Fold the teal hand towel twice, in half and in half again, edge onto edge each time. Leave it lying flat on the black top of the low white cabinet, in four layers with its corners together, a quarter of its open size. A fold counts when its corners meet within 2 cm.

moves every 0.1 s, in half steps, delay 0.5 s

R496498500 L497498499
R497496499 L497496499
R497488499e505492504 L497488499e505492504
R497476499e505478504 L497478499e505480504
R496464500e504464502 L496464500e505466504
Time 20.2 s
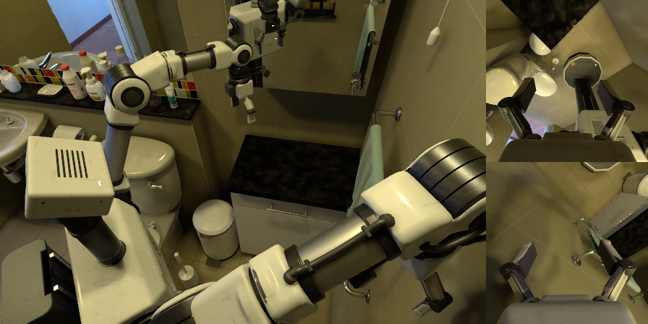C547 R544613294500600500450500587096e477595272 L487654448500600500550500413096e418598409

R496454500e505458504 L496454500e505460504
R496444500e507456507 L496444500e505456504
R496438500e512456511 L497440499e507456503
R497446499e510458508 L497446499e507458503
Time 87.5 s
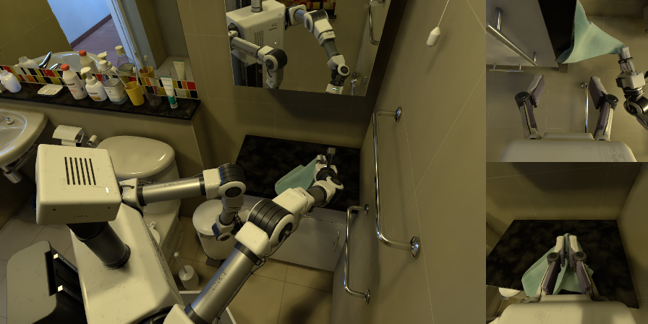C547 R556714446506536593599509490005e500658347 L506767425592498540498400499072e472691405

R470476476496490505500 L501494490503500493500
R485488488
hold
hold
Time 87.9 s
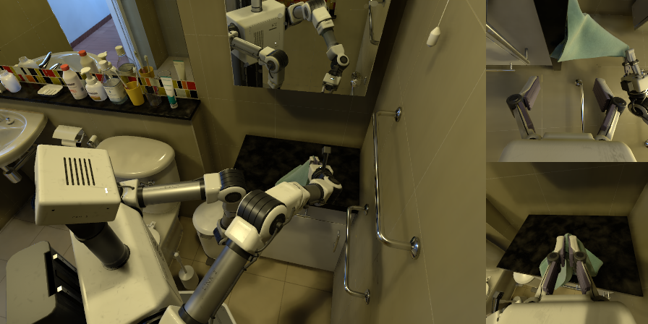C547 R547707438497539592599513498005e496646345 L508766422591489540490401496084e473694402

hold
hold
hold
hold
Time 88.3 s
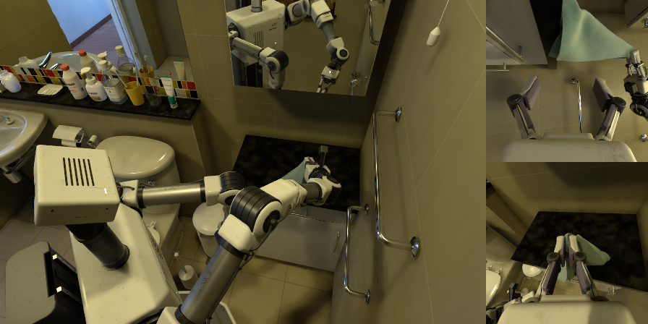C547 R544704435493541591599515501005e494642343 L508765421591486540487401495084e473696401

hold
hold
hold
hold
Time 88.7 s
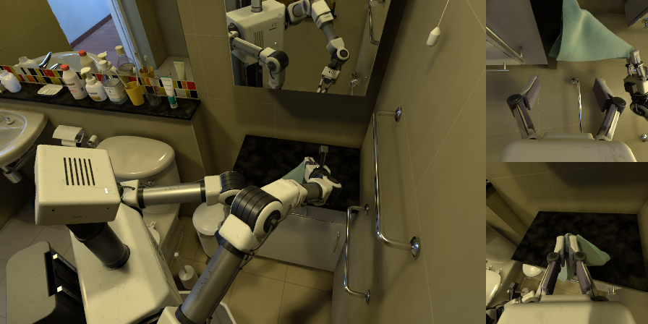C547 R544704435493541591599515501005e494642343 L508765421591486540487401495084e473696401

hold
hold
hold
hold
hold
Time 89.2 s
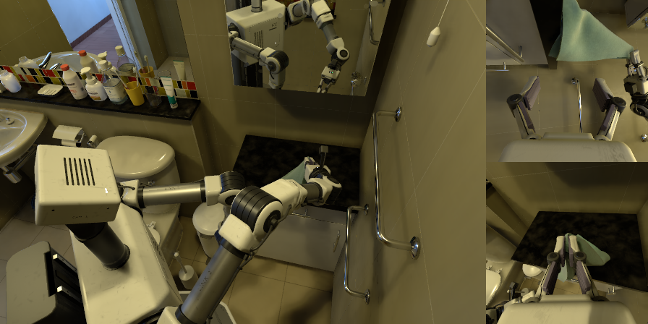C547 R544704435493541591599515501005e494642343 L508765421591486540487401495084e473696401

R492498495499498503500 L507500500513498506500
R487498491499494503500 L518504503525496510500
R485496488498494504500 L524506504532496513500
R484496489498492504500 L524506504533496514500
R484496489498492504500 L521506503531496515500
R484498489499492503500 L521506503531494515500
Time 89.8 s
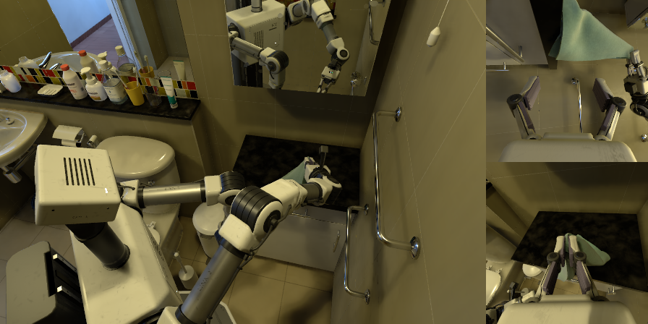C547 R543704435492541591599515502005e494642343 L508765421591486540489401492084e473696401

R485498488500494504500 L524506504530494514500
R486498490499494503500 L525504505528494513500
R490498492499496503500 L528502510521494510500
L532500513514492507500
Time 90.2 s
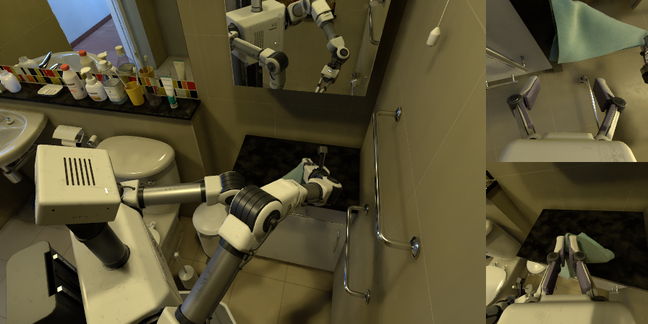C547 R541704434487542590598517506005e494641343 L513767422591486539498405470084e473697402

R496498498 L534498516508492505500
L537498517505492504500
L537496517505490504500
L534496516505490504500
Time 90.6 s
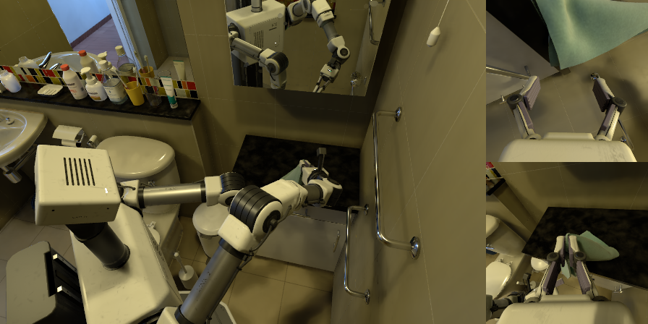C547 R539704432483542589598519509005e494640342 L519768424590486541508412453084e472697402

L521496510
hold
hold
hold
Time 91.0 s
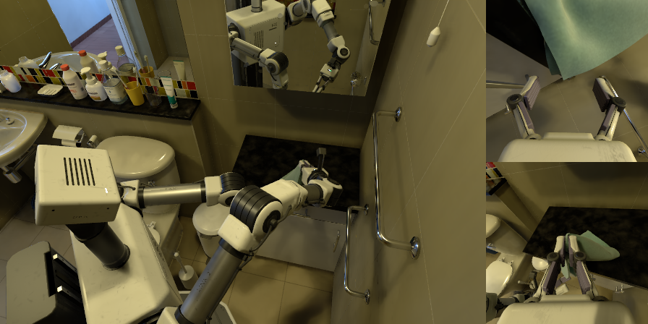C547 R539704432483542589598520509005e494640342 L526768427588486545513415449084e473697402

hold
L513498501499506498500
L525494503496512498500
L526488500496514498500
L515480493496510498500
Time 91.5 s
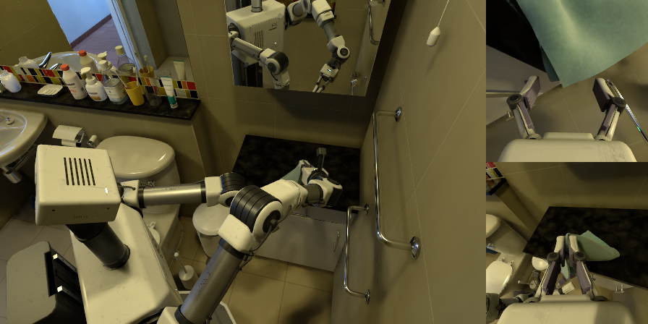C547 R539704432483542589598520509005e494640342 L529768429587486548515416448084e473697401

L502474489497508499500
L492470488497506499496
L484472489496504498500
L477476491492504495493
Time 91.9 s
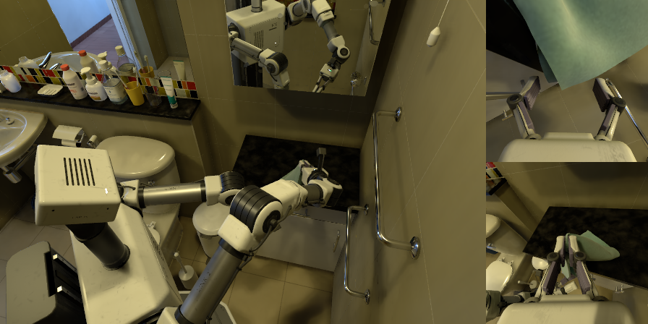C547 R539704432483542589598520509005e494640342 L533767429589486543511415449084e472697404

R501498502 L473478491490504495500
R505498504 L474478493490504495495
R513498509499502498500 L475478495488504493500
R519500514 L478478495486504493495
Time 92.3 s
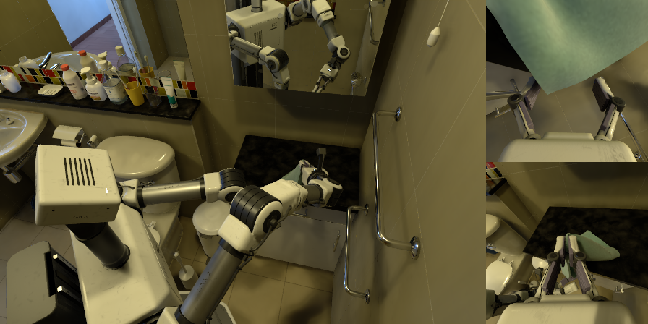C547 R539704432483542589598520509005e494640342 L532762427591487539508413451080e473691402

R524500518501504497500 L479478497483504492500
R524500515 L481480496486504493500
R515500509502504499500 L488486496491502494500
hold
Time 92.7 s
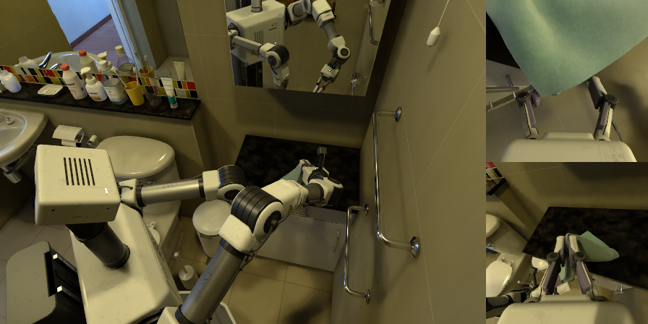C547 R540704433484542589598520509005e495641342 L527758426592487538504410457071e473687402

L499498498499500498500
hold
hold
hold
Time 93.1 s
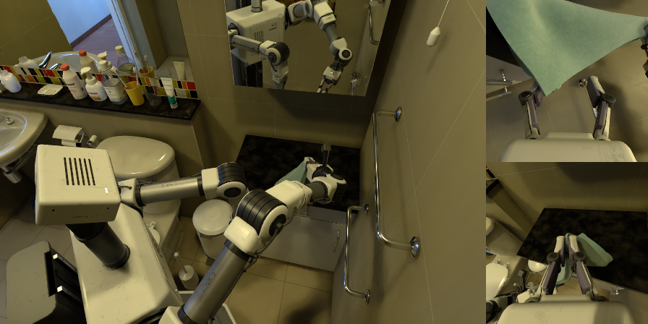C547 R545705436486543589598518507005e497645343 L524755425592486537500406466066e473684401

hold
hold
hold
hold
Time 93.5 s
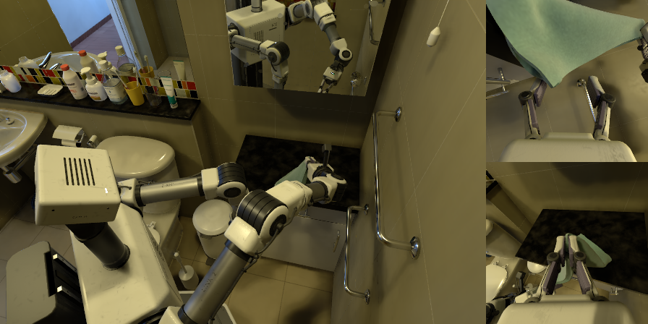C547 R545705436486542590598518506005e497645343 L524755425592486537499406467066e473684401

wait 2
L495500503487502494490
L493504507474502488480
L492506510465504487500
L494506509464504485489
L494504509464504485500
L495506510464504485491
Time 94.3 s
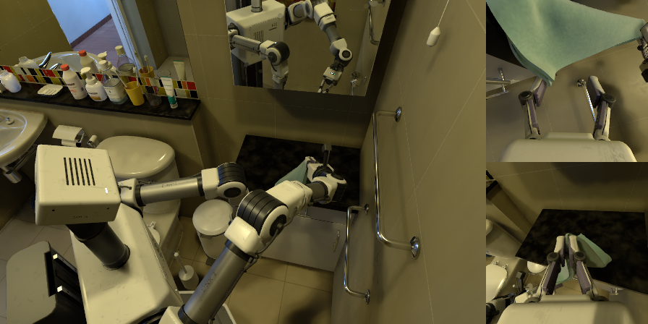C547 R545705436486542590598518506005e497645343 L524755425592486537498405469064e473684401

L495508510465504487500
L497510509465504487492
L497510509464504488500
L497510509466504488500
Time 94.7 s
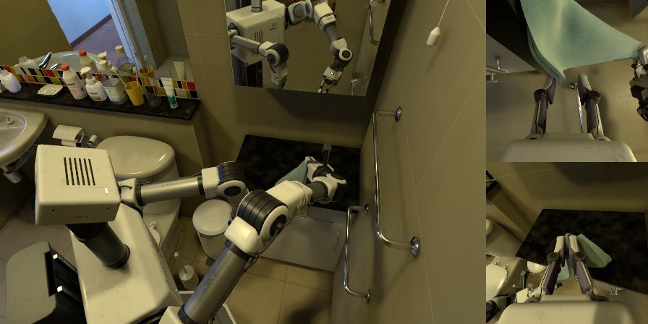C547 R545705436486542590598518506005e497645343 L523757427592486538488401493036e473685403

L499506506478504492500
L498500501491502497500
hold
hold
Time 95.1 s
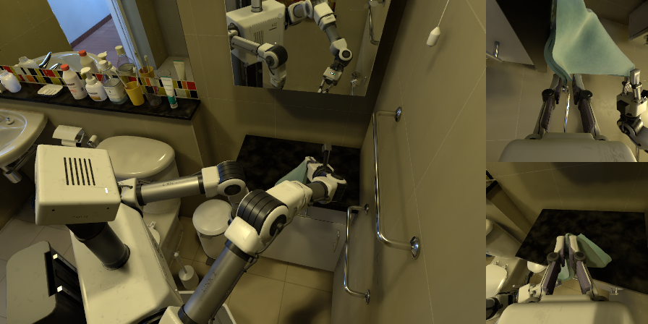C547 R545705436486542590598518506005e497645343 L522759430591487538479404518018e472687406

L499498498
L499498498500500500482
hold
hold
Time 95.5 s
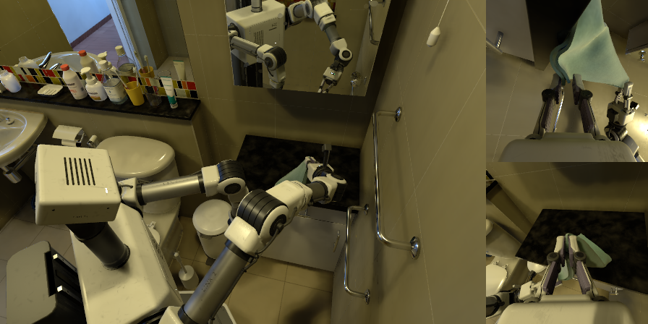C547 R545705436486542590598518506005e497645343 L522760430592488538476407528018e472687407

hold
hold
hold
hold
hold
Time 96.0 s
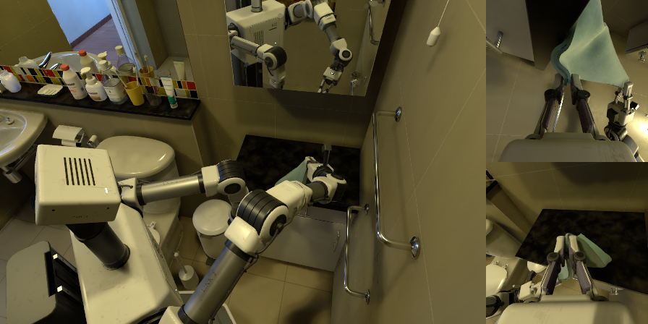C547 R545705436486542590598518506005e497645343 L522760430592488538477407528004e472687407

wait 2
R498496497500504514500 L482476509498508501500
R498496494500510529500 L466454522496514505500
R497496495499514536500 L457440530495520508500
R494498494499516539500 L457440530495520508500
R496498493499516539500 L459440529495520508500
R497498492499514539500 L459440529495520508500
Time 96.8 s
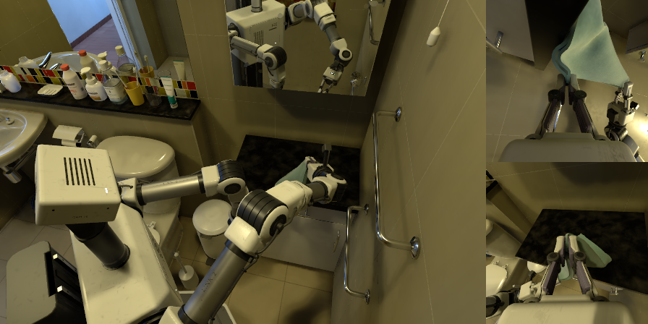C547 R545705436486542590598521505005e497645343 L522758431592488537477407528004e472686408

R497496492499514539500 L457440530494520506500
R496498493499514539500 L457442530496520505500
R494500494499516536500 L458444532497522507500
R493502493501516538500 L458444534497522509500
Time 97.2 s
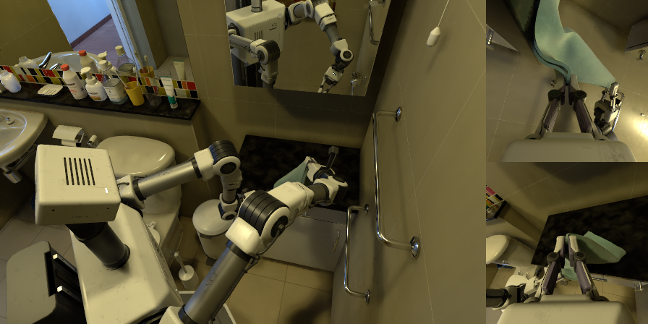C547 R545704435485539591589545495005e498645342 L514747437597495526486407533004e466671422

R493500493501516538500 L459444536497520509500
R492502491499516539500 L459446536497520507500
R492502491499514536500 L460448538497520507500
R492504491501514538500 L459448540498518508500
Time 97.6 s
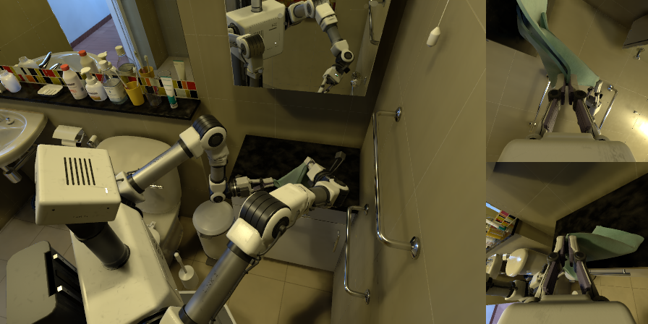C547 R544704435484535592573567487005e499645342 L506736443599499513495407537004e452658440

R490504492501516538500 L459448540499518510500
R492502491499516539500 L461448539498518508500
R489496490499514536500 L463444535498518508500
R491490489499512536500 L466440529498518508500
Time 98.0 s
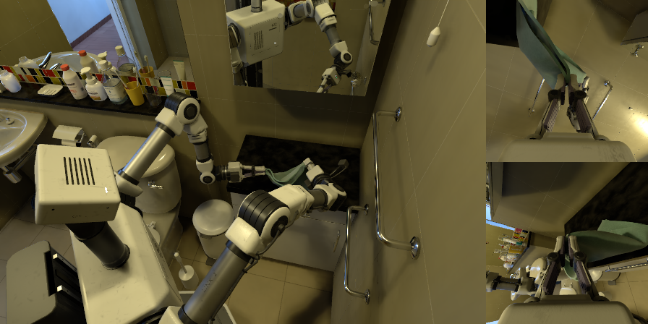C547 R543705433486532594552583480005e498645342 L498726451600504501504408539004e428647458

R492478488501508535500 L470428519500518507500
R493464485500504533500 L475418509499516506500
R492450484502500532500 L480408499498516504500
R492446484502498529500 L486410493498514504500
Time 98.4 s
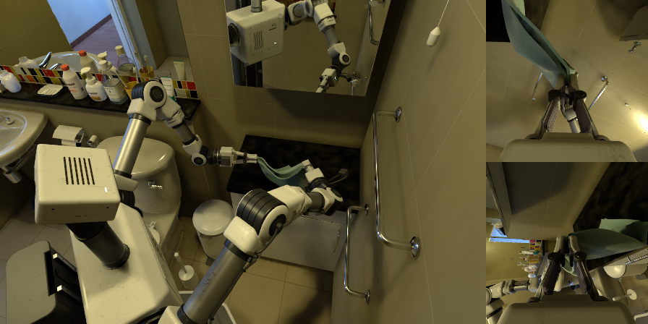C547 R541706432488529595527593476005e497644342 L491716459599509489513409539004e399642468

R495462489 L491438494499510503500
R498482494500500507500 L495474496
hold
R499500498501500502500
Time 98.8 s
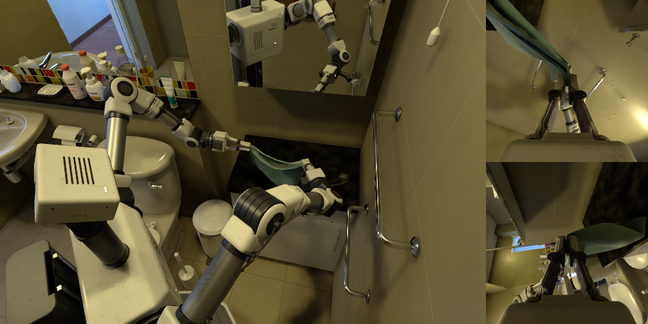C547 R540700431485525596505597475005e496640340 L486701462597513478521410538004e376640469

hold
hold
hold
hold
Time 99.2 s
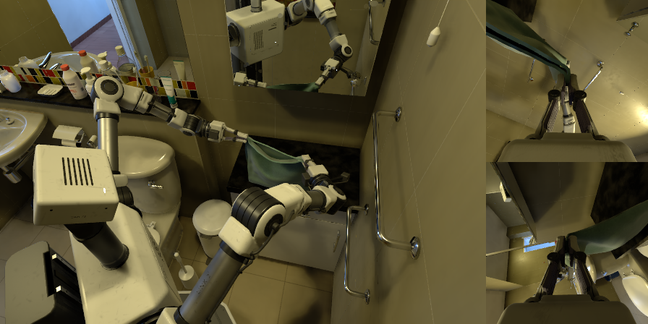C547 R539695429483524596497597475005e495638339 L485694461596514474523410538004e370638467

R501498497 L500498493
hold
R501498494
hold
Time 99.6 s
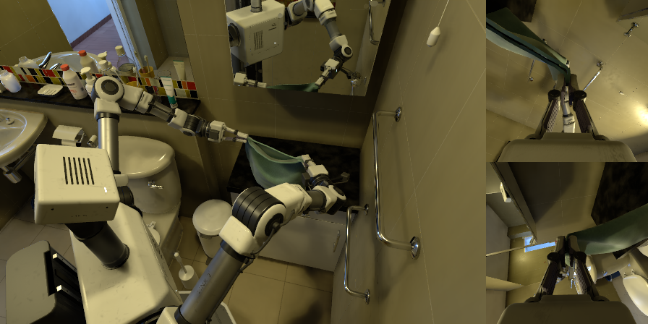C547 R539695429482523596497597476005e496638339 L485694461596514474523410538004e370638467

L498496497
hold
hold
hold
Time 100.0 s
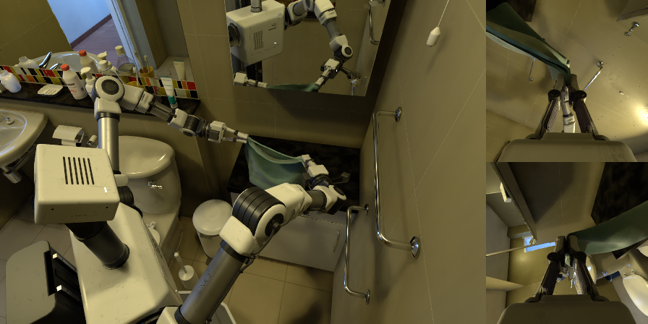C547 R540695429483523596497597476005e496638339 L485694461596514474523410538004e371638467

hold
hold
hold
hold
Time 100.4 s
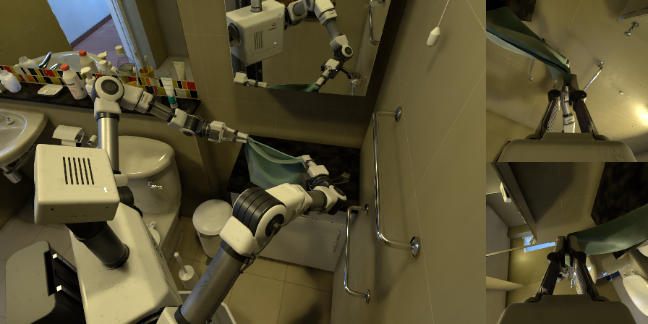C547 R540695429483523596497597476005e496638339 L485694461596514474523410538004e370638467

hold
hold
hold
hold
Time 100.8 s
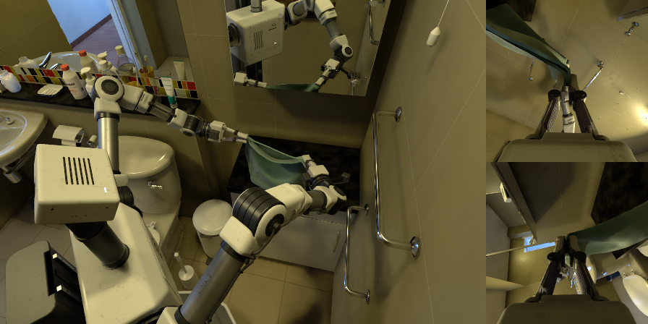C547 R540695429483523596497597476005e496638339 L485694461596514474523410538004e370638467

hold
hold
hold
R491496468497502502500 L493490471493498497500
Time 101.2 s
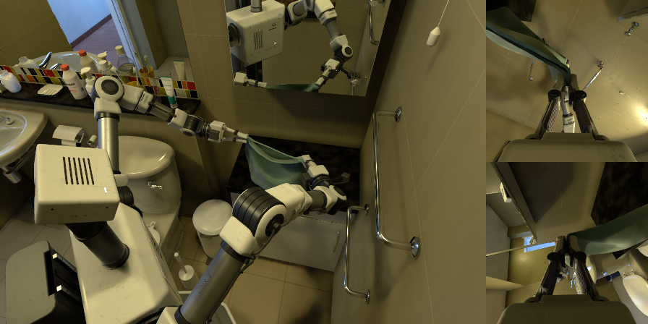C547 R540695429483523596497597476005e496638339 L485694461596514474523410538004e370638467

R484496439492504503500 L488482444490496495500
R478496421491506504500 L483480425486494493500
R476498423491504504500 L480486425487494491500
R478506429491504504500 L482500431487496491500
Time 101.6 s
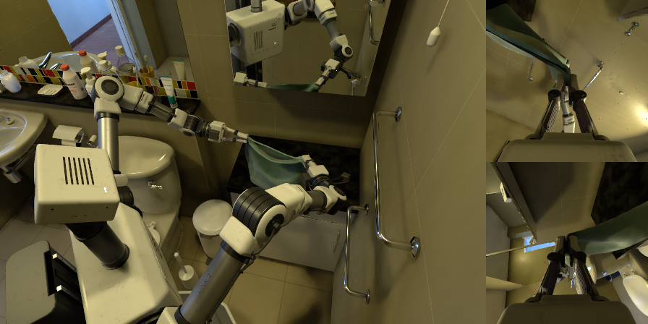C547 R540695429483523596497597476005e496638339 L485694461596514474523410538004e370638467

R479516435492504503500 L482514438489498490500
R481528445494502502500 L483528447490498492500
R484536456495502503500 L486540459494498494500
R491548475 L492552477
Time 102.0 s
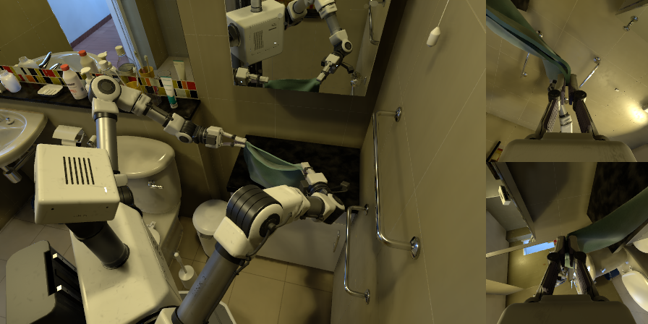C547 R536695417486528595494596471005e492629333 L482691449597508477518413546004e369637466

R495558489 L498562489498500501500
R501564497 L501568497499500503500
R501562502 L503566501500500504500
R500540500 L500544500
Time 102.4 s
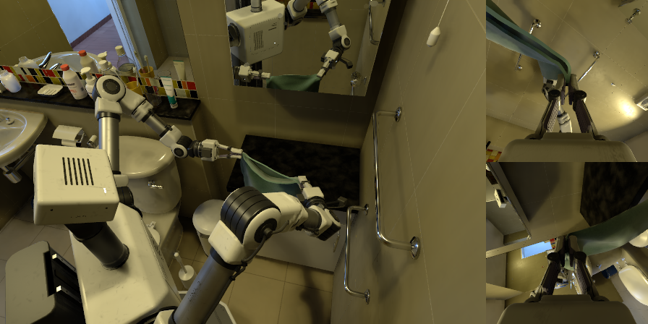C547 R533700406488531594492594468005e492625329 L479696439598501479512415551004e374638467

hold
hold
R497496495
hold
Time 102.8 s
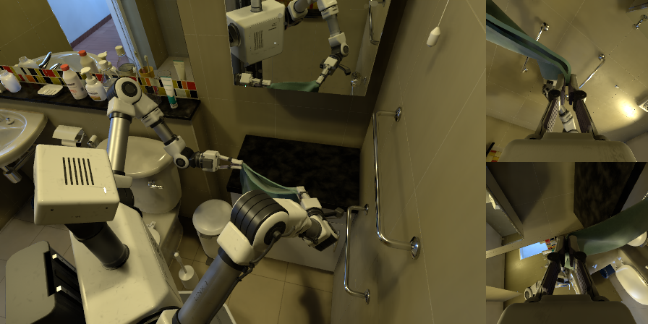C547 R533712405488532594491594467005e497632331 L479709438598502479513415552004e386643470

hold
hold
R502498499 L500498500
L500498500
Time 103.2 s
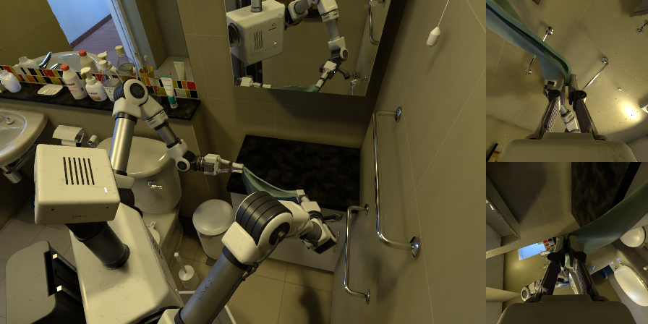C547 R532714405488532594491594467005e498633332 L479711438598503479514415551004e388644470

hold
hold
hold
hold
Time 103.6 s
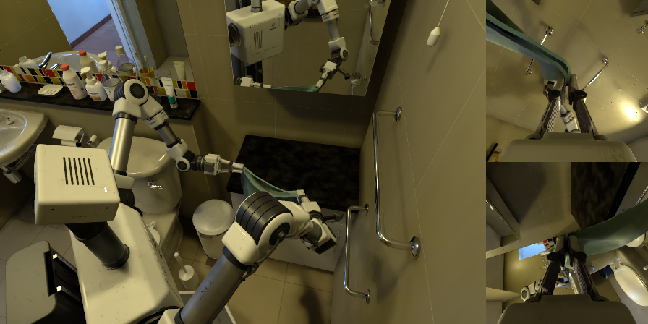C547 R533714405488532594491594467005e498633332 L479711438598503479514415551004e388644470

hold
hold
hold
hold
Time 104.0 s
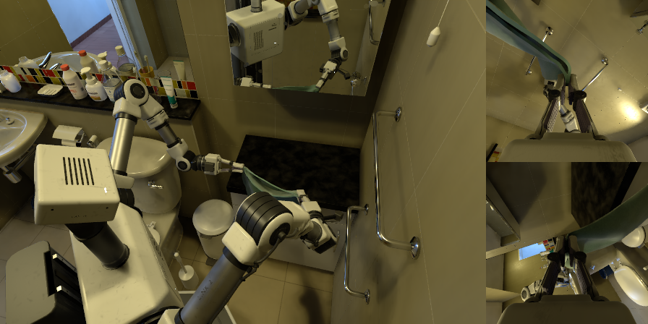C547 R533714406488532594491594467005e498633332 L479711439598503479514415551004e388643470

hold
hold
hold
hold
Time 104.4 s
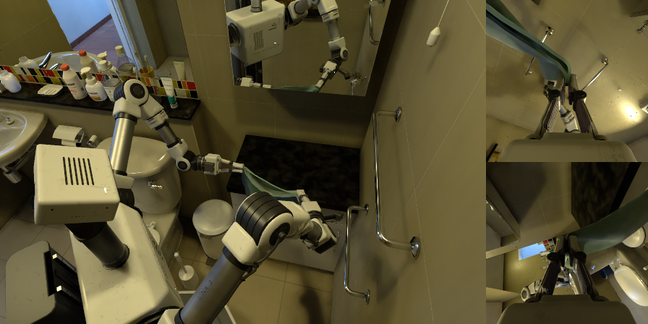C547 R533714406488532594491594467005e498633332 L479711439598503479514415551004e388643470

hold
hold
hold
hold
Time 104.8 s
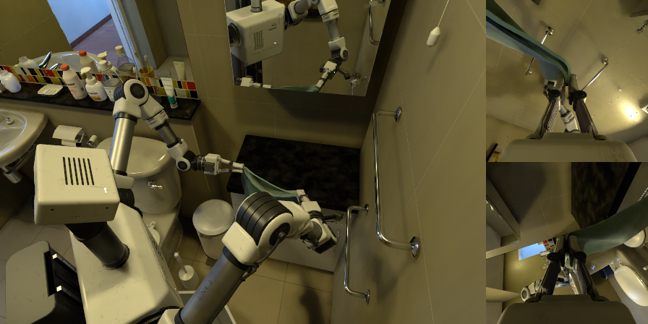C547 R533714406488532594491594467005e498633332 L479711439598503479514415551004e388643470

hold
hold
hold
hold
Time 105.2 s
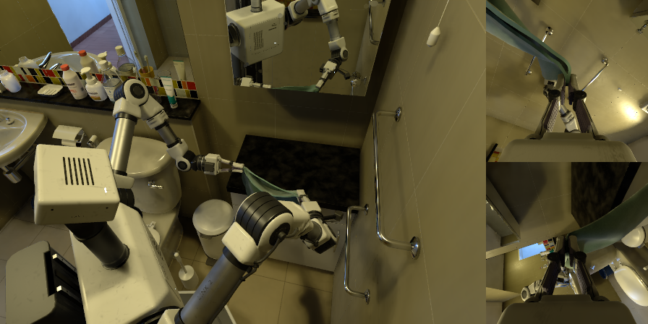C547 R533714406488532594491594467005e498633332 L479711439598503479514415551004e388643470

hold
hold
hold
hold
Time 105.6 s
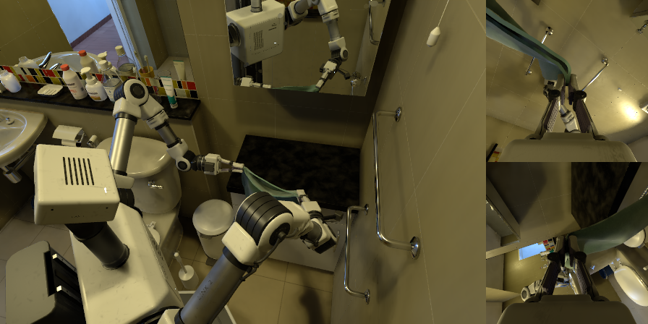C547 R533714406488532594491594467005e498633332 L479711439598503479514415551004e388643470

hold
hold
hold
hold
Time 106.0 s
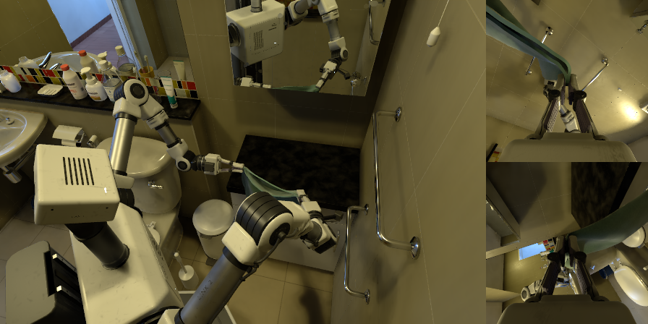C547 R533714406488532594491594467005e498633332 L479711439598503479514415551004e388643470

hold
hold
hold
hold
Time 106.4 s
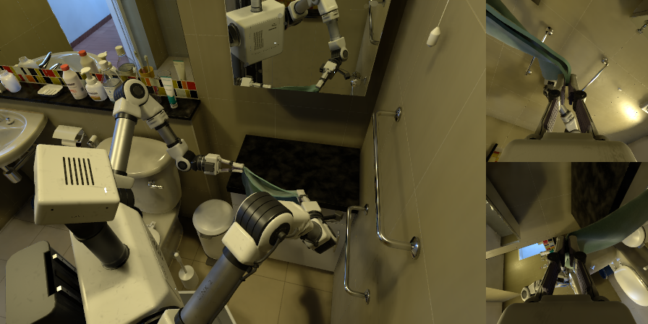C547 R533714406488532594491594467005e498633332 L479711439598503479514415551004e388643470

hold
hold
hold
hold
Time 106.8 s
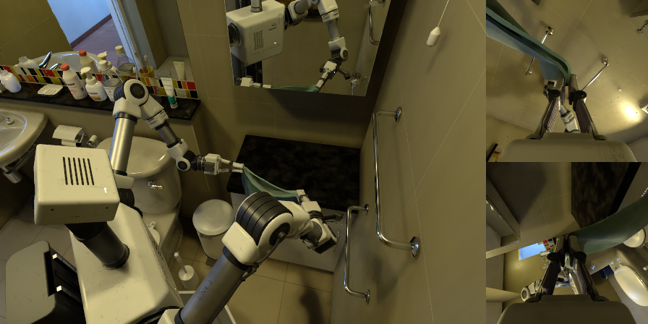C547 R533714406488532594491594467005e498633332 L479711439598503479514415551004e388643470

R511500524 L509496525501500502500
R522500553501500497500 L522494553500502504500
R528502570502500496500 L529492571502502506500
R530500569 L530492573502500506500
